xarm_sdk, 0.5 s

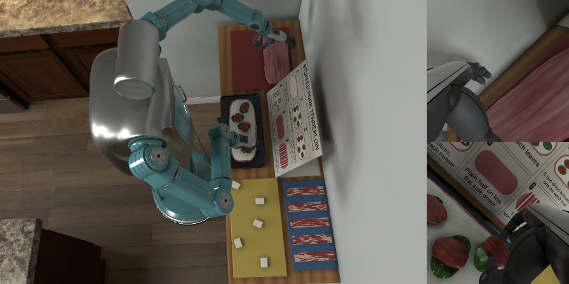R 362 -68 909, 0 -1 -100, 100 -10 0, 17, tips 17 24 107, 18 68 107, 6 45 63. L 579 408 931, 0 0 -100, -99 10 0, 96, tips 15 32 111, 21 -125 112, 4 -125 113. Base. Camera 288 -636 2367, -4 39 -92, 99 -11 -9
right.set_servo_cartesian([362.0, -67.7, 908.7, -179.9, 0.5, 84.5])
right.set_gripper_position(153)
right.move_thumb(17.2, 24.0, 107.0)
right.move_index(17.6, 67.6, 107.2)
right.move_middle(6.5, 45.1, 63.1)
left.set_servo_cartesian([578.5, 408.3, 930.5, 179.8, 0.0, -95.7])
left.set_gripper_position(850)
left.move_thumb(15.2, 31.6, 111.2)
left.move_index(21.3, -124.8, 112.0)
left.move_middle(3.9, -124.8, 112.9)
base.move(0.0, 0.0, 0.0)

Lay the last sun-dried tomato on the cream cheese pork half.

right.set_servo_cartesian([361.9, -66.9, 886.2, -179.9, 0.0, 84.6])
right.set_gripper_position(19)
right.move_thumb(17.8, 29.2, 104.8)
right.move_index(18.6, 60.6, 105.2)
right.move_middle(6.5, 44.7, 63.4)
left.set_servo_cartesian([578.4, 408.0, 930.8, 179.9, 0.0, -95.7])
left.move_thumb(14.5, 32.4, 110.5)
left.move_middle(4.0, -124.8, 112.9)
base.move(-0.1, -0.2, 0.0)
